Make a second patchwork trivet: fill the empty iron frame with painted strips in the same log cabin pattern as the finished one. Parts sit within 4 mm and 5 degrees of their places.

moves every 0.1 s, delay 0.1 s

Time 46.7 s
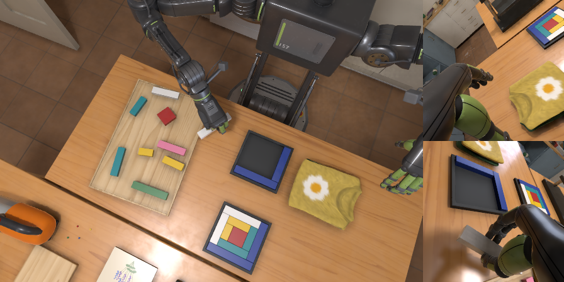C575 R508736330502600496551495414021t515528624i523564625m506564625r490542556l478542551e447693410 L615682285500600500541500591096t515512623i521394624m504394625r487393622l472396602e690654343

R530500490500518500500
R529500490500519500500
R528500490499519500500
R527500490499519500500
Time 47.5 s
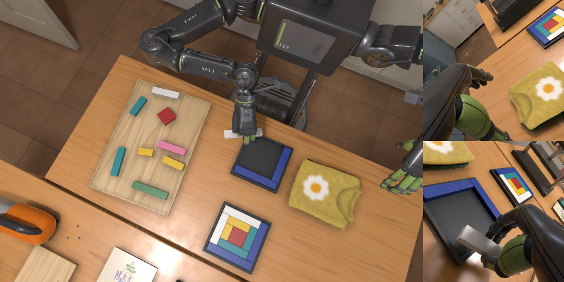C575 R534736321500600495495495400021t515528624i523564625m506564625r490542556l478542551e462696372 L615682285500600500541500591096t515512623i521394624m504394625r487393622l472396602e690653343

R528504492500518500500
R526506493500517500500
R523508494500515500500e534497470
R518510495500513500500e528489477
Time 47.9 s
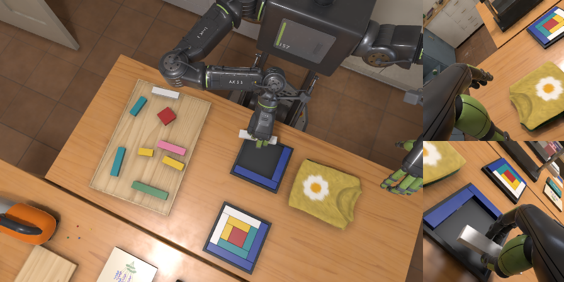C575 R545738318499600496472495404021t515528624i523564625m506564625r490542556l478542551e478696356 L615682285500600500541500591096t515512623i521394624m504394625r487393622l472396602e690654343

R514511496500510500500e523488483
R510511497500506500500e515492489
R506510498500504500500
R502507499e505499497
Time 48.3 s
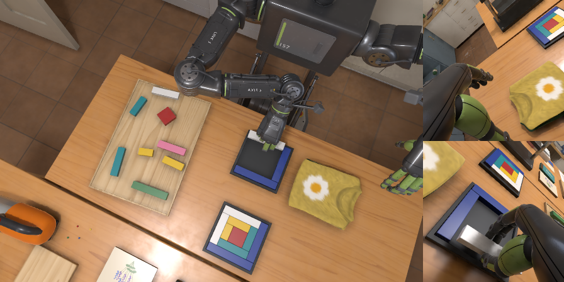C575 R550742316498600496460495409021t515528624i523564625m506564625r490542556l478542551e486694351 L615683285500600500541500591096t515512623i521394624m504394625r487393622l472396602e690654343

R500504501
R499502501t500512497r500501499
R499502501
hold
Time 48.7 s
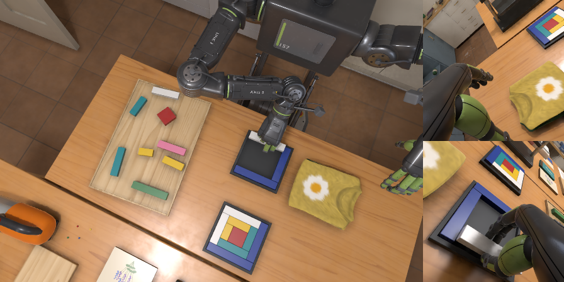C575 R551744316498600496459495409021t515528624i523564625m506564625r490543556l478542551e486693351 L615682285500600500541500591096t515512623i521394624m504394625r487393622l472396602e690654343

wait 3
R499500501
hold
R499500502
hold
hold
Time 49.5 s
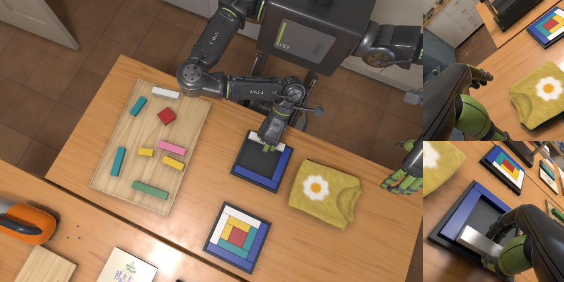C575 R551744316498600496459495409021t515528624i523564625m506564625r490543556l478542551e486693351 L615682285500600500541500591096t515512623i521394624m504394625r487393622l472396602e690654343

hold
R500501500500501501500
R500502500500502501500
R501503500
R500505500
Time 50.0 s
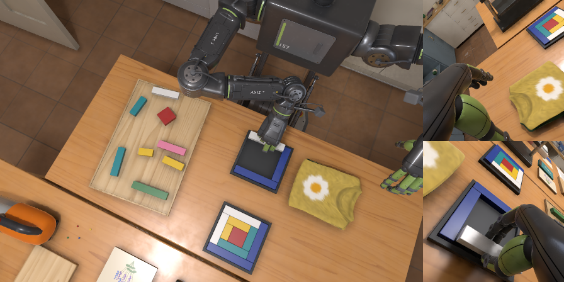C575 R551744316497600496457495410021t515528624i523564625m506564625r490543556l478542551e487694350 L615682285500600500541500591096t515512623i521394624m504394625r487393622l472396602e690654343

R499506501
R499506501
R500504501
R500502500
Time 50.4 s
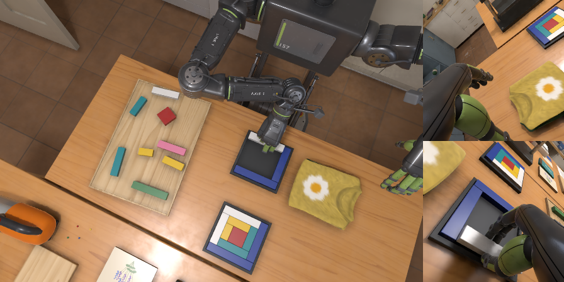C575 R551746316497600496457495410021t515528624i523564625m506564625r490543556l478542551e487695350 L615682285500600500541500591096t515512623i521394624m504394625r487393622l472396602e690654343

R500501500
hold
hold
R500502502500500501500
R500503503
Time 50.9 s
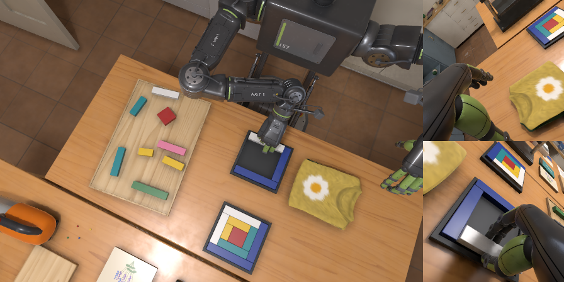C575 R551747316497600496457495410021t515528624i523564625m506564625r490543556l478542551e487695350 L615682285500600500541500591096t515512623i521394624m504394625r487393622l472396602e690654343

R500504502
R499504502
R499504501
R499504502
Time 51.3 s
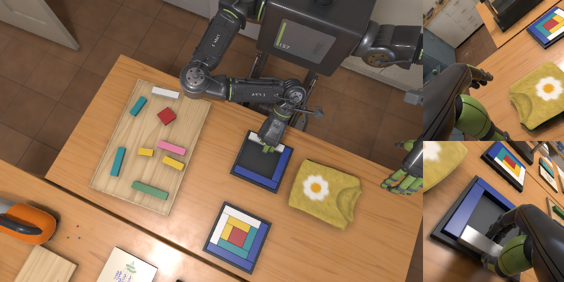C575 R551748316496600496457494410021t515528624i523564625m506564625r490543556l478542551e487696350 L615682285500600500541500591096t515512623i521394624m504394625r487393622l472396602e690654343

hold
hold
Rt501508498i500495499m500495498
Rt500503500i500498500m500498500
Rt500499500i500501500m500501500
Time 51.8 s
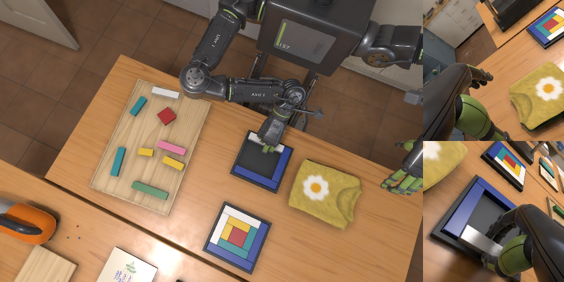C575 R551748316496600496457495410021t515528624i524564626m507565626r490543556l478542551e487696350 L615682285500600500541500591096t515512623i521394624m504394625r487393622l472396602e690654343

Rt500496500i499503500m500503500
Rt500494500i499505499m500504499
Rt500493500i500505499m500505499r500498504l501498503
Rt500496500m500503500r500499503l500499503
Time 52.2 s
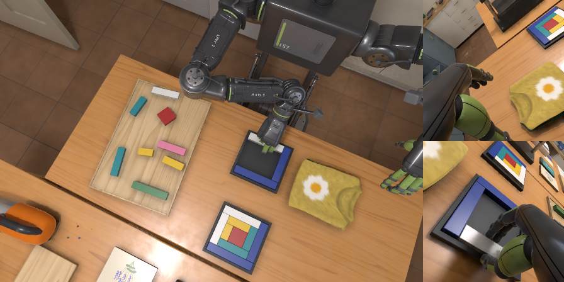C575 R551749317496600496457495410031t515523624i523570625m507570625r490542556l478541551e487696350 L615682285500600500541500591096t515512623i521394624m504394625r487393622l472396602e690654343

Ri501501500r500498506l501498505
Rt500501500l500499503
hold
Rr500500502l500500502
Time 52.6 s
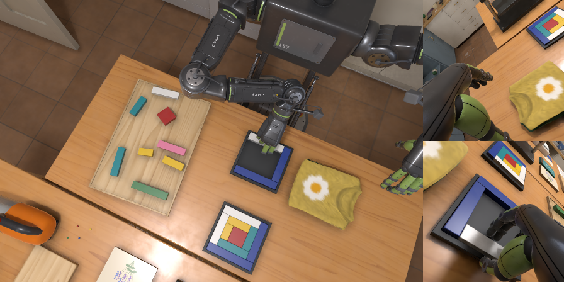C575 R551749317496600496457495410033t515523624i524571625m507571626r490540562l478540556e487696350 L615682285500600500541500591096t515512623i521394624m504394625r487393622l472396602e690654343

Rr500500502
Rr500500502
Rr500500502l500500502
R500499501r500500502
R499496501l501499502
R499493501
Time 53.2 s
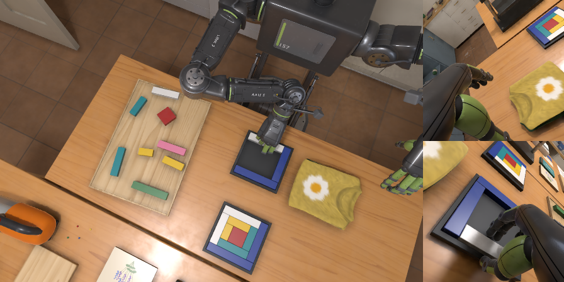C575 R551748317496600496457495410033t515523624i524571625m507571626r490540566l478539559e487696350 L615682285500600500541500591096t515512623i521394624m504394625r487393622l472396602e690654343

R499491502
R497490503e499488500
R494489504e494481502
R487486502e488477507 Le500500500
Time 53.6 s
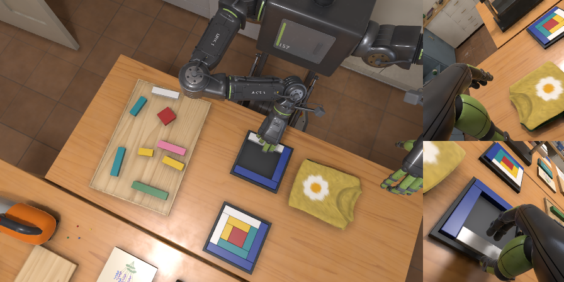C575 R550743318496600496457495410033t515523624i524571625m507571626r490540566l479539560e486691350 L615682285500600500541500591096t515512623i521394624m504394625r487393622l472396602e690654343

R478483500500499500500
R469486499
R463489500500498499500
R458495502e464494533
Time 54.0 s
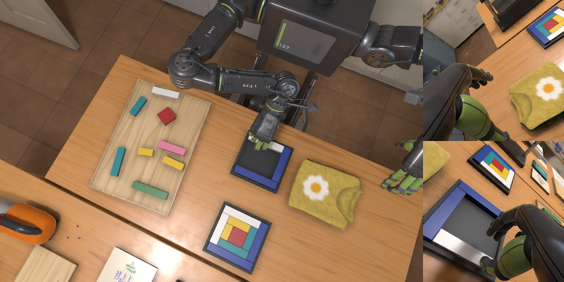C575 R538737317496600496459495409033t515523624i524571625m507571626r490540566l479539560e474685359 L615682285500600500541500591096t515512623i521394624m504394625r487393622l472396602e690654343

R456498504500498500500
R456500506500497500500
R457500507
R457500509500498500500
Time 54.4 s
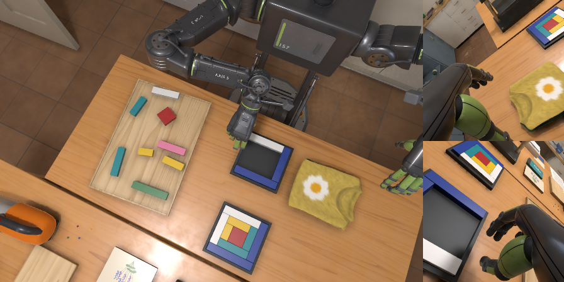C575 R521736318497600496462495408033t515523624i524571625m507571626r490540566l479539560e459684376 L615682285500600500541500591096t515512623i521394624m504394625r487393622l472396602e690654343

R458500510500498500500
R460501513500498500500
R462502515500498500500
R463502517500498500500
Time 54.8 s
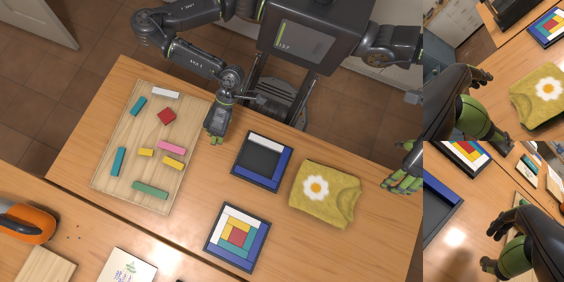C575 R501736324497600496465495406033t515523624i524571625m507571626r490540566l479539560e450686396 L615682285500600500541500591096t515512623i521394624m504394625r487393622l472396602e690654343

R464502519500498500500
R464502521500498500500
R465502523500498500500
R466502525500498500500
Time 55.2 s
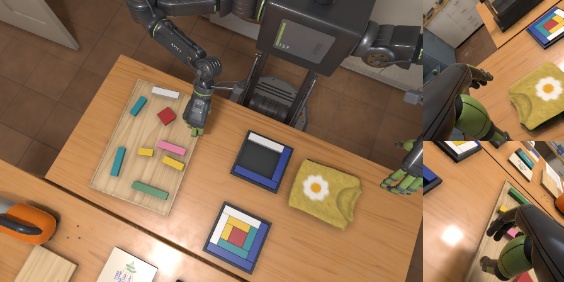C575 R485737332497600496468495405033t515523624i524571625m507571626r490540566l479539560e446688419 L615682285500600500541500591096t515512623i521394624m504394625r487393622l472396602e690654343

R467501527500498500500
R469501528500498499500
R470502530500498499500
R470503532500498500500
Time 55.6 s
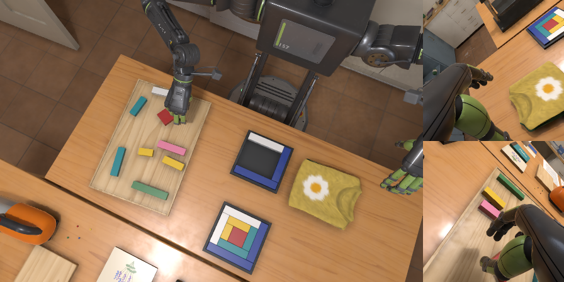C575 R473737343498600496471495404033t515523624i524571625m507571626r490540566l479539560e449689441 L615682285500600500541500591096t515512623i521394624m504394625r487393622l472396602e690654343

R471503533500498500500
R474506533
R476509532500499500500e521502538
R481511528500498500500
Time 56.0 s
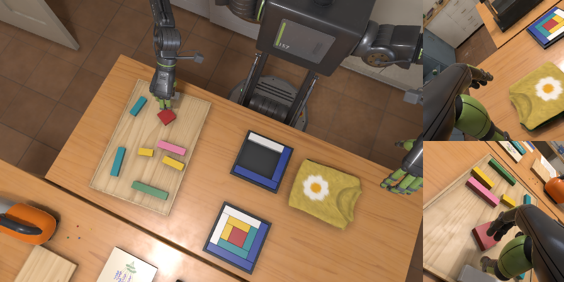C575 R460739357498600495473495404033t515523624i524571625m507571626r490540566l479539560e458689460 L615682285500600500541500591096t515512623i521394624m504394625r487393622l472396602e690654343

R486511522
R491509515
R495507509
R498504504
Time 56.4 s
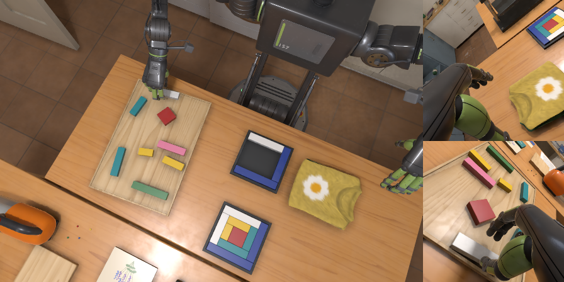C575 R455743366498600495475495403033t515523624i524571625m507571626r490540566l479539560e463689467 L615682285500600500541500591096t515512623i521394624m504394625r487393622l472396602e690654343

hold
hold
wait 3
R501501499
hold
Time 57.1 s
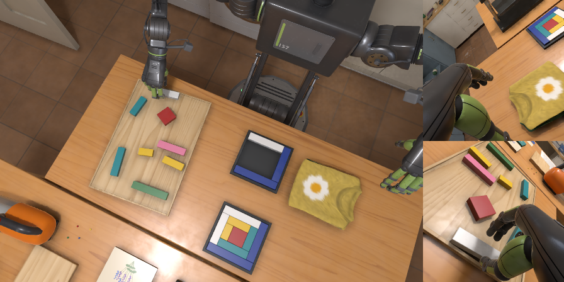C575 R454743366498600495475495403033t515523624i524571625m507571626r490540566l479539560e463689468 L615682285500600500541500591096t515512623i521394624m504394625r487393622l472396602e690654343

hold
hold
R501503500
R502506500
R502509499
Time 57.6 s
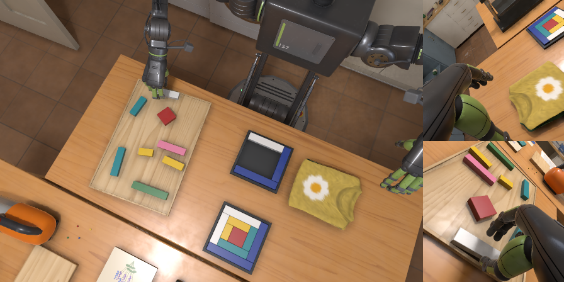C575 R455744366498600495475495403033t515523624i524571625m507571626r490540566l479539560e462688467 L615682285500600500541500591096t515512623i521394624m504394625r487393622l472396602e690654343

R501510499
R500509499e500504499 Le501500500
R500508500
R500506500
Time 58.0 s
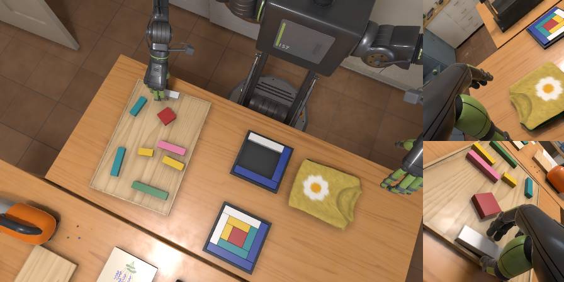C575 R455748366498600495475495403033t515523624i524571625m507571626r490540566l479539560e462689467 L615682285500600500541500591096t515512623i521394624m504394625r487393622l472396602e690654343

R501505501
hold
hold
Rt500504500i500496500m500494499
hold
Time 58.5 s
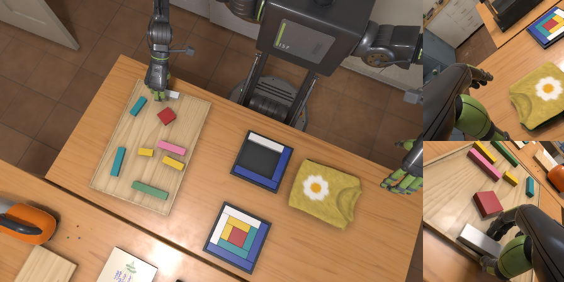C575 R455749366498600495475495403032t515523624i524571625m507571626r490540566l479539560e462689467 L615682285500600500541500591096t515512623i521394624m504394625r487393622l472396602e690654343

Rt500504500i500496500m500494500
Rt500499500i500496500m500495500
Ri500496500m500495500
Ri500496500m500495500
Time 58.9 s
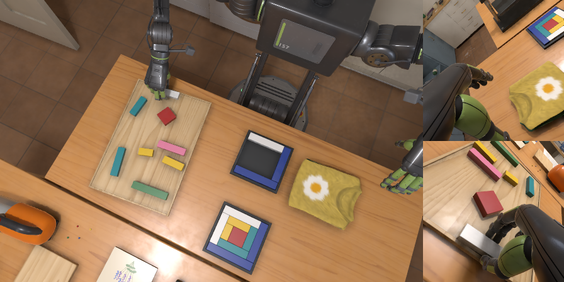C575 R455749366498600495475495403024t515524624i524564625m507563625r490540566l479539560e462689467 L615682285500600500541500591096t515512623i521394624m504394625r487393622l472396602e690654343

Ri500496500m499500500
Ri500495500
Rt500503500i499500500m500498499
Rt501507499i499498499m500495499r500500499l500501499
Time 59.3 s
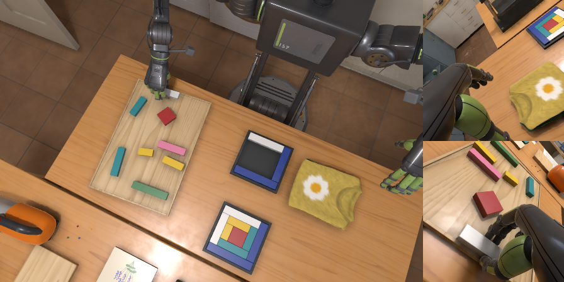C575 R455749366498600495475495403024t515523624i524562626m506562625r490540566l479539560e462689467 L615682285500600500541500591096t515512623i521394624m504394625r487393622l472396602e690654343

Rt501512498i499496498m500494498r500500497l500500497
Rt501513497i499495498m500494498
R500498500t501513497i499494498m500494497r500500497l501500497
R500495500m500494498r500500497l501501497
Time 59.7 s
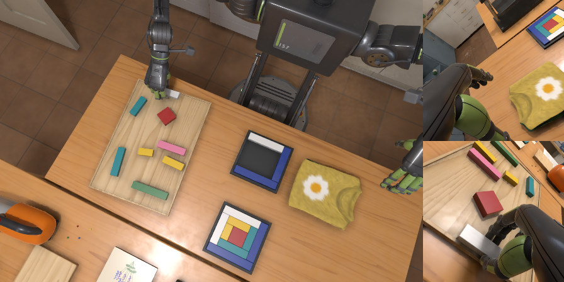C575 R455748366499600495475495403021t515525624i523562625m507560625r490540563l479539557e462689467 L615682285500600500541500591096t515512623i521394624m504394625r487393622l472396602e690654343

R500491500
R500489500r500500497l500500498
R502486498500498500500l500500498
R506484495500496500500r500501497l500500498
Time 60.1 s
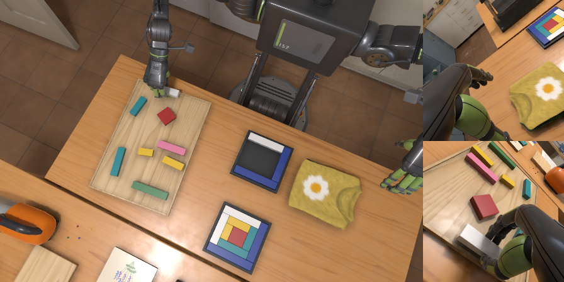C575 R456742366498600495477495403021t515525624i523562625m507560625r490540559l479540553e463689468 L615682285500600500541500591096t515512623i521394624m504394625r487393622l472396602e690654343

R511484490500494500500
R517485486500491500500r500501498l500501498
R524489481500487499500
R529493477500485499500
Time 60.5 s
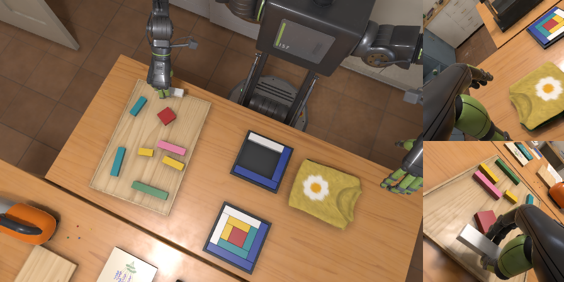C575 R463737360499600495489495401021t515525624i523562625m507560625r490541557l479541552e459689462 L615682285500600500541500591096t515512623i521394624m504394625r487393622l472396602e690654343

R531497474500483500500i500495499m499493497r500501499l500501499
R532499473500482500500
R532501474500482500500
R531502475500483500500r499502499
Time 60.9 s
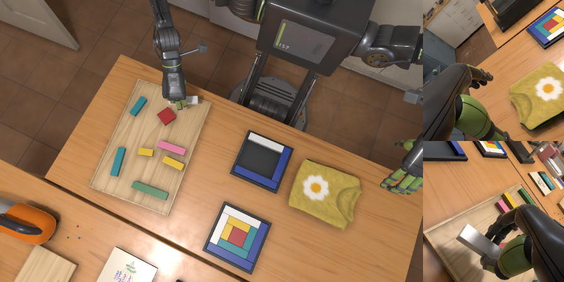C575 R477736349501600495516495401021t515525624i524562625m506560625r490542556l478541551e452689448 L615682285500600500541500591096t515512623i521394624m504394625r487393622l472396602e690654343

R532501474500483500500e487497461
R533500473499482500500
R534500472499482499500
R533500473500483499500e494497453 Le499501500
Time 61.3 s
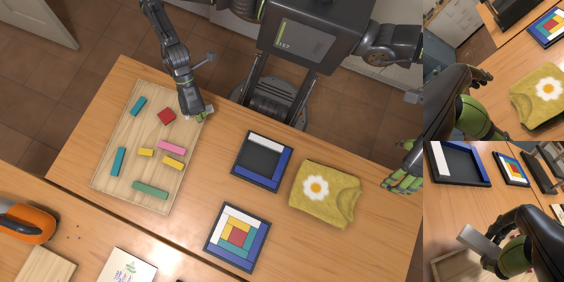C575 R492736338502600495541495409021t515525624i524562625m506560625r489543556l478542551e447688429 L615682285500600500541500591096t515512623i521394624m504394625r487393622l472396602e690653343

R532499473500483500500
R531500473500483500500
R530501474500482500500
R530500473499482500500
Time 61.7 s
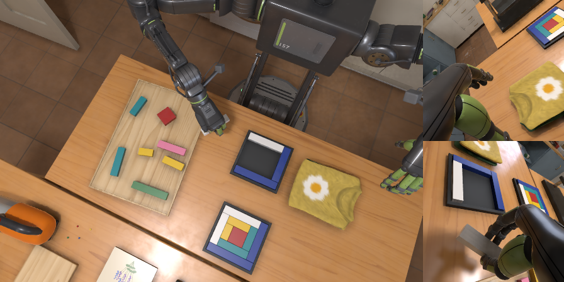C575 R507735325503600497567496426021t515525624i524562625m506560625r489543556l478542551e447688408 L615682285500600500541500591096t515512623i521394624m504394625r487393622l472396602e690654343

R531502473499483500500e509500454 Le499500500
R532505474500483500500
R531507475500483499500
R528509476499484499500
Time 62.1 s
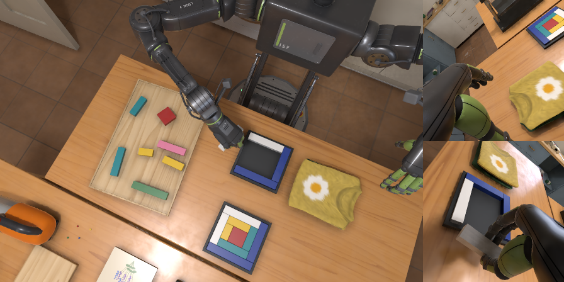C575 R520737314504600498582495443021t515525624i524562625m506560625r489543556l478542551e453689388 L615682285500600500541500591096t515512623i521394624m504394625r487393622l472396602e690654343

R524511481499486500500
R520510486499489500500
R513509490500493500500
R506509494500496500500
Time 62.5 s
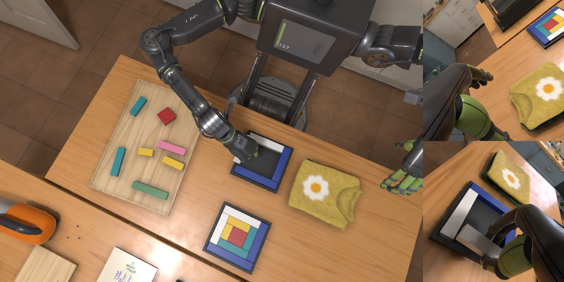C575 R529742307504600498591495458021t515525624i524562625m506560625r489543556l478542551e459693376 L615682285500600500541500591096t515512623i521394624m504394625r487393622l472396602e690654343

R502508497
R500506500e500499500
hold
hold
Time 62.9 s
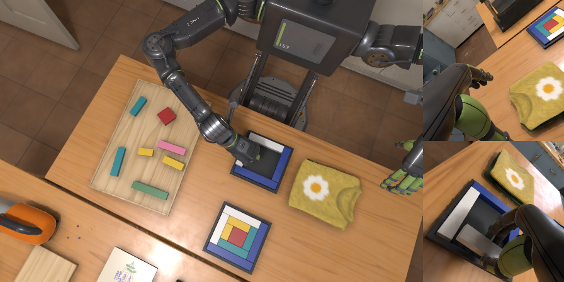C575 R529744307504600498591495459021t515525624i524562625m506560625r489543556l478542551e460694375 L615682285500600500541500591096t515512623i521394624m504394625r487393622l472396602e690653343

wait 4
R500500502
hold
hold
hold
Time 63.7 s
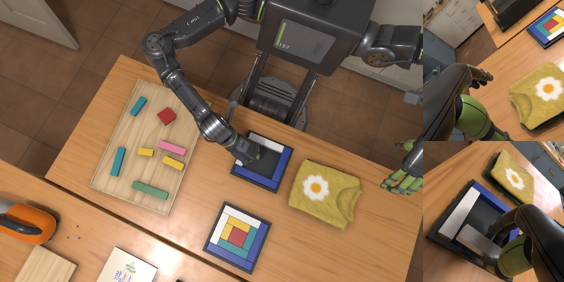C575 R529744307504600498591495459021t515525624i524562625m506560625r489543556l478542551e460693376 L615682285500600500541500591096t515512623i521394624m504394625r487393622l472396602e690654343

R501502500499497500500
R502503500499495500500
R502504500499495500500
R501504500500497500500
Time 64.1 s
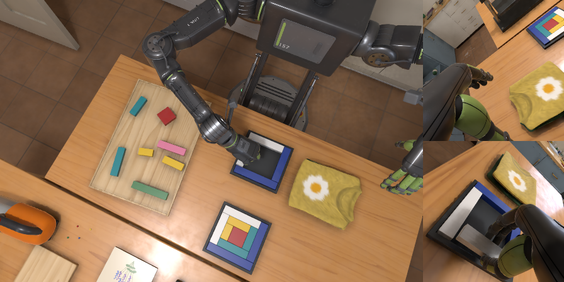C575 R530744307504600497593495464021t515525624i524562625m506560625r489543556l478542551e460695375 L615682285500600500541500591096t515512623i521394624m504394625r487393622l472396602e690654343

R501504501500498500500
R501503501
R500503500
R500504500
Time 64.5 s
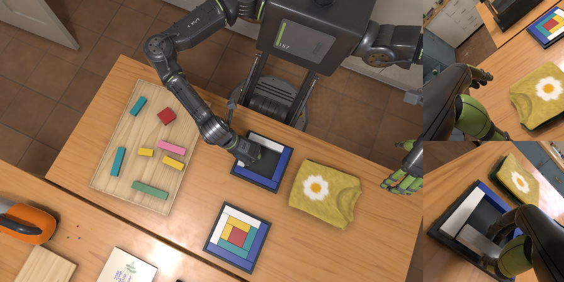C575 R530746307505600497594495466021t515525624i524562625m506560625r489543556l478542551e461696374 L615682285500600500541500591096t515512623i521394624m504394625r487393622l472396602e690654343

R500504501
R500504501
hold
Rt499512497
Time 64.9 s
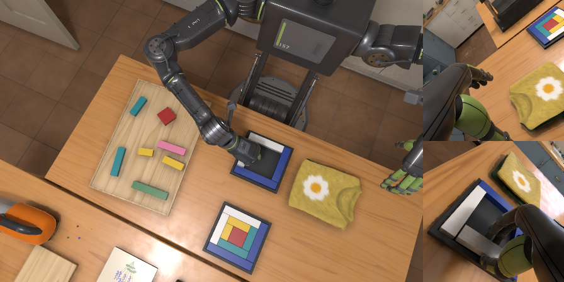C575 R530747307504600497594495466021t515525624i524562625m506560625r489543556l478542551e461696374 L615682285500600500541500591096t515512623i521394624m504394625r487393622l472396602e690654343

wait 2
R499500501
R499500502
R500500502
R500501501501500500500
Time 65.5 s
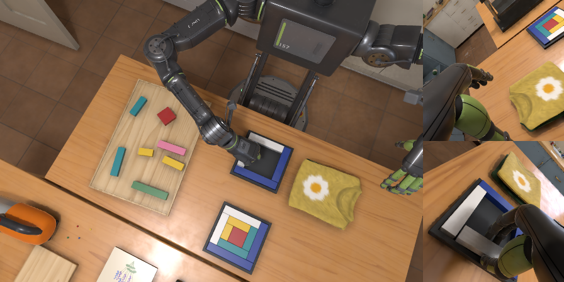C575 R530747307504600497594495466021t515525624i524562625m506560625r489543556l478542551e461696374 L615682285500600500541500591096t515512623i521394624m504394625r487393622l472396602e690654343

R500501500503500499500
R500501500504501498500
R499501500505501498500
R499501500504500498500
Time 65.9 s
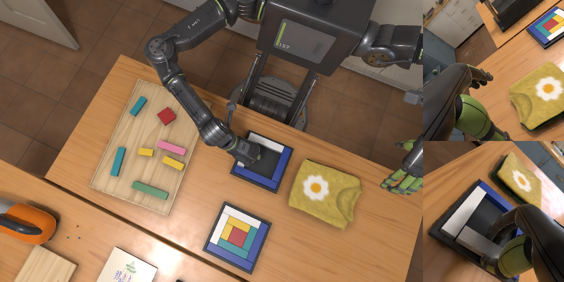C575 R530747307506600502593495465021t514525624i524561625m506560625r489543556l478542551e462697373 L615682285500600500541500591096t515512623i521394624m504394625r487393622l472396602e690654343

R500501500502500499500
hold
hold
hold
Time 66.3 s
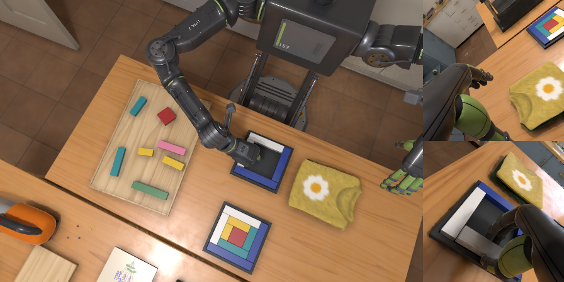C575 R530747307507600505593495464021t514525624i524561625m506560625r489543556l478542551e462697373 L615682285500600500541500591096t515512623i521394624m504394625r487393622l472396602e690654343

R499501501500501500500t501512497
hold
R499502501500501500500
hold
R500502501
